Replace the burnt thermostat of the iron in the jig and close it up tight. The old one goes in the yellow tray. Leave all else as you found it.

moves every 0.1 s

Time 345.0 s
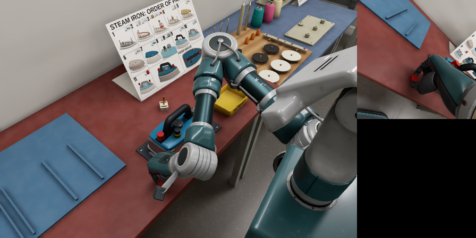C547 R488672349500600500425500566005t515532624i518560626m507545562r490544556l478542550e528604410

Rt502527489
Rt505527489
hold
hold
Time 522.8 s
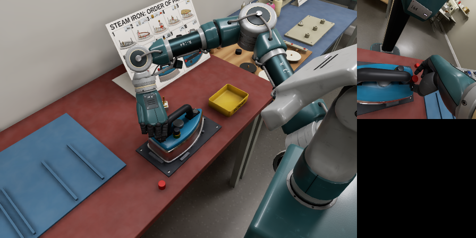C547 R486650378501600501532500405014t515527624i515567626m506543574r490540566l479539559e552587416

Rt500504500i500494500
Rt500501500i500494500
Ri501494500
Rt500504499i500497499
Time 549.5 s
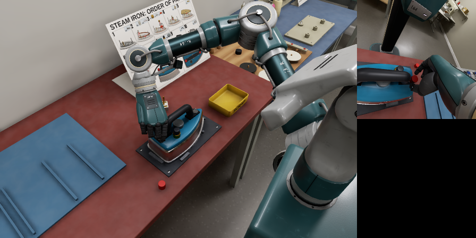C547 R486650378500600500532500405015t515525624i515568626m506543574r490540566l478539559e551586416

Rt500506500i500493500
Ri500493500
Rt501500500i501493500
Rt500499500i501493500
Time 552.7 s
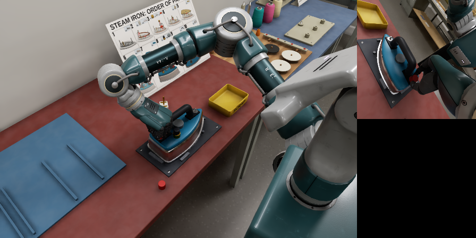C547 R486650378500600501598500481007t515531624i516561626m506545563r490543556l478542551e534586407

Rt500507498i501491497
Rt500502500i500498500m500500501
Rt500499500i500501500
Rt500499500i500501500
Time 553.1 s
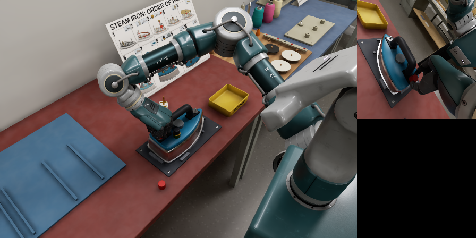C547 R486650378500600501598500481009t515530624i516562626m507545564r490543556l478542551e534586407

Rt500498500i500501500
Rt500497500i500502500
Rt500495500i500506499m500500502r500500502l501499502
Rt500497500m500498504r501497504l501498503
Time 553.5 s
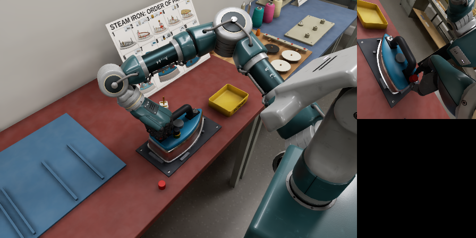C547 R486650378500600501598500481015t515526624i516566625m507545565r490543558l478541552e534586407

R501499499t500499500i499503500m500497505r500498506l501498506
Rm500499506r500500504
Rm500500505r500500504l500500503
Rm500501504r500500502l500500502
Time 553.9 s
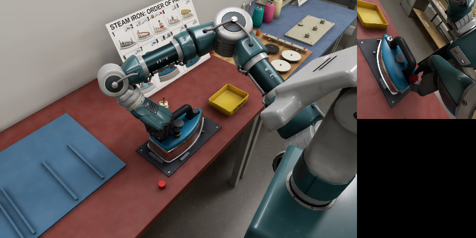C547 R486650378500600501598500481015t515526624i515568626m507543572r490541564l479540558e534586407

R500500499500502500500r500500502l500500502
R500499498500509500500r500500502
R501499498500515500500m500500501
R501500499500517500500r500499501
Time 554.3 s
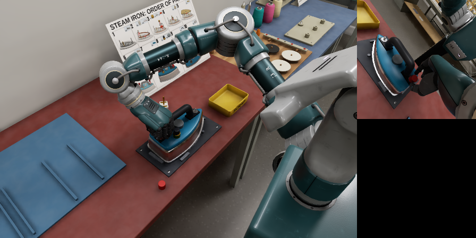C547 R487650378500600500594500466015t515526624i515568626m507543574r490541566l479540559e535586408

R500500499500517500500
R500500499500517500500
R500499499500517500500
R500499498500518500500
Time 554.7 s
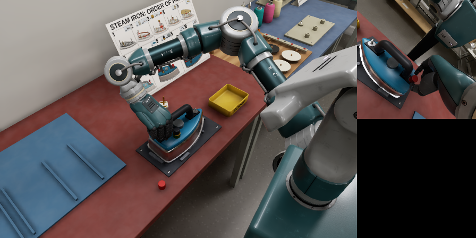C547 R486650378501600500582500443015t515526624i515568626m507543574r490540566l479540559e538587410

R500499499500518500500e510498505
R500499499500517500500
R500499498500517501500
R501500499500517501500
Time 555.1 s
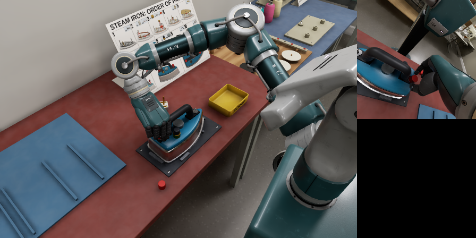C547 R486650378500600500564500423015t515526624i515568626m507543574r490540566l479540559e543586412

R501500499500517500500
R500500499500517500500
R499499498500517500500
R500499498500517500500
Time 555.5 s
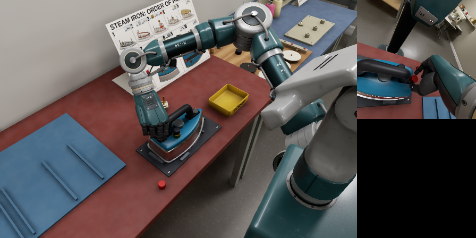C547 R486650378501600500542500409015t515526624i515568626m507543574r490540566l479540559e548586415

R501499499500515500500
R501499499500509500500
hold
hold
R500500499
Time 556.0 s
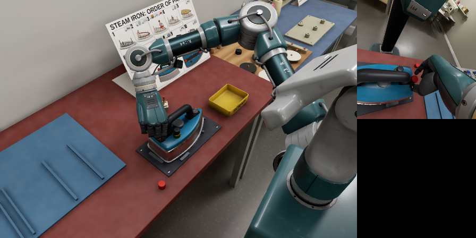C547 R486650378501600500532500405015t515526624i515568626m507543574r490540566l479540559e552586416

Rt500504500i500494500
Rt500505500i500493500
Rt500505500i501493500
Rt500502500i501493500
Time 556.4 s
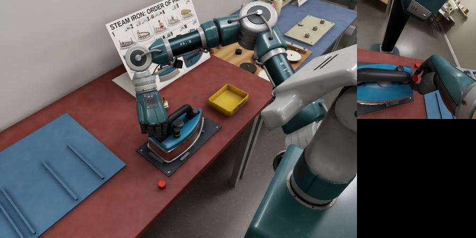C547 R486650378501600500532500405009t515529625i515562626m507543574r490540566l479540559e552586416

Ri501496499
Rt500506498i501492497m500500499r500500499l500500499
Rt501512497i501490496m500500497r500500497l500500497
Rt501513496i501489496
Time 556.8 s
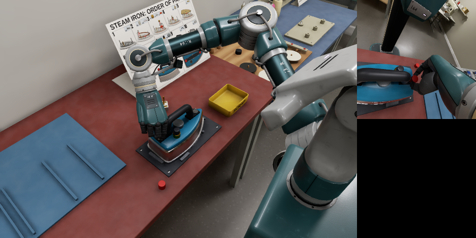C547 R486650378501600500532500405007t515530624i516560625m507544572r490540564l479540557e552586416

Rm500500497r500500497l501501498
Rm500500497r500500497l501501498
Ri502488496m500500497l501501498
Rt501511497m500500497r500500497l500500498
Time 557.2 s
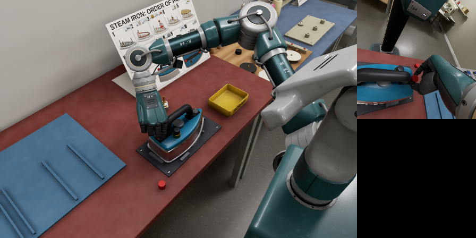C547 R486650378501600500532500405007t515530624i516560625m507544569r490540561l479541555e552586416

R500500498500498500500
R500500498500491500500m500500497r500501497l500500498
R500500499500485500500e488499495
R500499499500483500500m500500497r500501498l500501498
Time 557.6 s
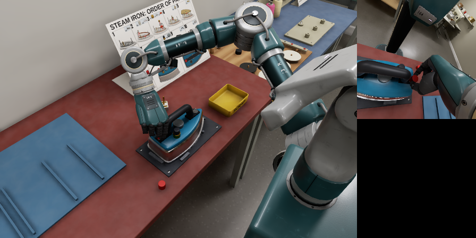C547 R486650378501600500546500411007t516530624i516560625m507544565r490541558l479541552e549586415

R501499499500483500500
R501500499500483500500
R500500499500482500500m500501498r500501499
R500499498500482500500
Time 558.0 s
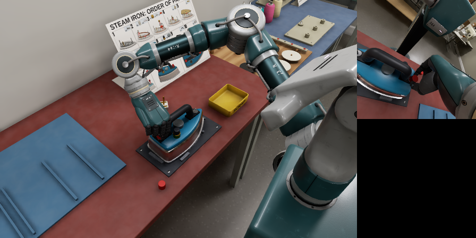C547 R486650378500600499568499427007t516530624i516560625m507545563r490542557l479542551e543587413

R501499498501483500500
R501499498501483500500r499501499
R500500498500483500500
R500500499500483500500
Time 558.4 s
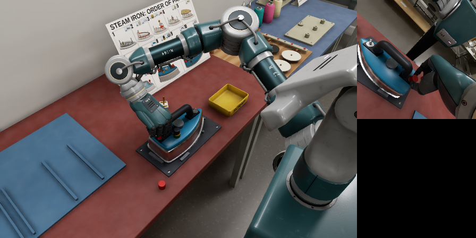C547 R486650378500600500584499446007t516530624i516560625m507545562r490542556l478542551e539587411

R500500499501483500500
R500499498501483500500e491497493
R500499498500483500500
R500499498500483500500
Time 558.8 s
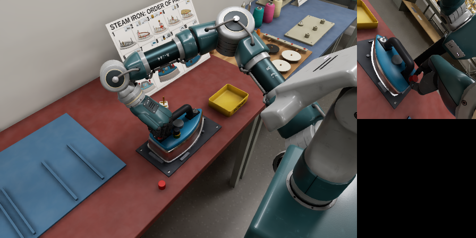C547 R486650378500600500595500470007t516530624i516560625m507545562r490542556l478542551e535586408

R500500498500485500500
R500500498500491500500
hold
hold
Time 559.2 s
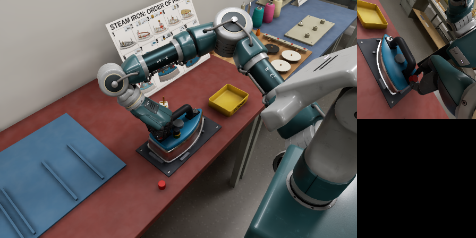C547 R487650378500600500598500481007t516530624i516560625m507545562r490542556l478542551e534586407

Rt499507498i501492498
Rt500502500i500498500
Rt500499500i500501500
Rt500498500
